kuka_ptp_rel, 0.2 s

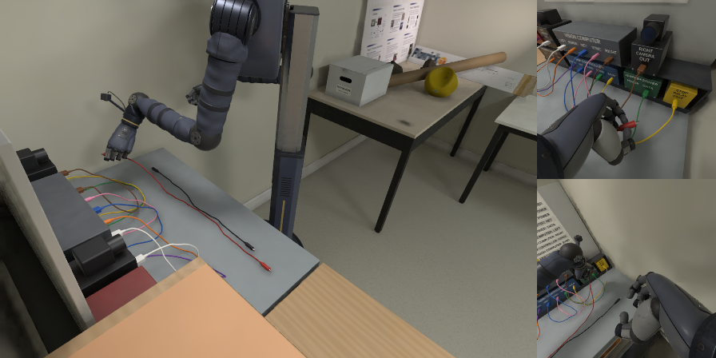R joints -42 4 11 125 73 -54 -9, 281 -122 223, 3 85 -53, 100 -4 0, 15, tips 17 25 106, 18 68 107, 6 44 74, -10 40 66, -21 39 59. L joints 11 7 -31 90 -30 -94 136, 519 194 143, 52 -5 -85, 12 -99 13, 1, tips 18 -34 106, 18 -57 108, 7 -44 67, -10 -41 60, -21 -40 54. Torso joints 882. Base. Camera -91 1106 786, 4 -81 -59, -99 -9 6

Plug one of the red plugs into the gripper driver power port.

R: PTP_REL {A1 -0.02, A2 0.01, A3 0.02, A4 0.14, A5 -0.07, A6 -0.04, A7 0.15}
R: GRIP(14.8)
L: PTP_REL {A1 -0.59, A2 0.50, A3 2.33, A4 1.36, A5 1.07, A6 -2.30, A7 2.41}
L: GRIP(0.0)
